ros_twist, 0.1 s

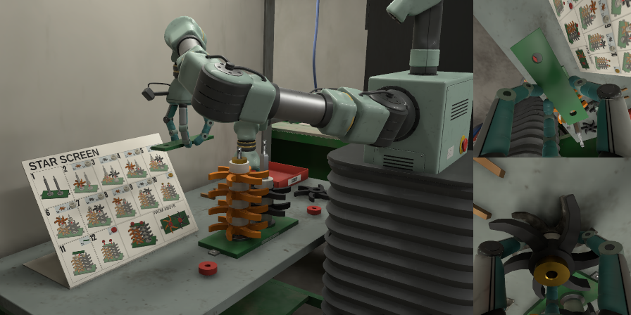R 556 -11 818, 0 0 -100, -100 -6 0, 72, tips 0 -44 147, 38 22 147, -38 22 147. L 437 389 1079, 0 0 -100, 100 0 0, 38, tips 0 38 147, 15 -16 143, -15 -16 142. Base. Camera -349 1234 1331, 59 -77 -25, -80 -61 1

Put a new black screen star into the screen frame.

right_twist: {linear: {x: -0.027, y: -0.047, z: 0.176}, angular: {x: 0.00, y: 0.00, z: 0.00}}
right_gripper: {position: 0.073}
right_thumb: {thumb_x: 0.000, thumb_y: 0.000, thumb_z: 0.000}
right_index: {index_x: 0.000, index_y: 0.000, index_z: 0.000}
right_middle: {middle_x: 0.000, middle_y: 0.000, middle_z: 0.000}
left_twist: {linear: {x: 0.000, y: 0.000, z: 0.000}, angular: {x: 0.00, y: 0.00, z: 0.00}}
left_gripper: {position: 0.023}
left_thumb: {thumb_x: 0.000, thumb_y: 0.000, thumb_z: 0.000}
left_index: {index_x: 0.000, index_y: 0.000, index_z: 0.000}
left_middle: {middle_x: 0.000, middle_y: 0.000, middle_z: 0.000}
cmd_vel: {linear: {x: 0.000, y: 0.000}, angular: {z: 0.00}}
